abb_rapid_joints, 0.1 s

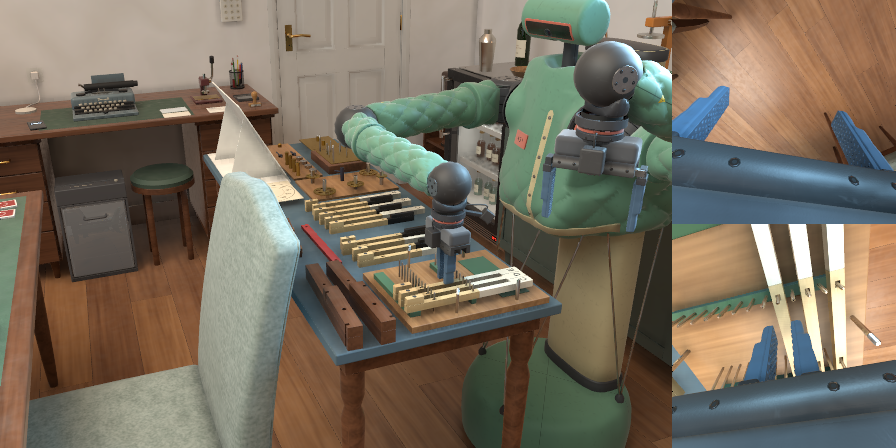R joints 90 -7 -89 87 -90 91 -86, 611 367 882, 0 0 -100, 0 100 0, 17. L joints 143 83 -115 92 96 -116 49, 597 752 1165, 0 0 -100, -64 77 0, 110. Torso joints 535. Camera 1269 1499 1557, -31 -86 -39, -94 35 -2
T_ROB_R: MoveAbsJ [90.4,-6.8,-89.0,87.5,-90.0,90.5,-85.6], vmax, fine, tool0;
T_ROB_R: g_MoveTo 16.7;
T_ROB_L: MoveAbsJ [142.6,83.1,-115.0,91.8,96.4,-116.4,48.7], vmax, fine, tool0;
T_ROB_L: g_MoveTo 110.0;
Set_torso [534.7];

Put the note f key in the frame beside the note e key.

T_ROB_R: MoveAbsJ [91.8,-4.2,-87.5,90.5,-88.4,91.8,-85.2], vmax, fine, tool0;
T_ROB_L: MoveAbsJ [142.6,83.1,-115.0,91.9,96.4,-116.4,48.8], vmax, fine, tool0;
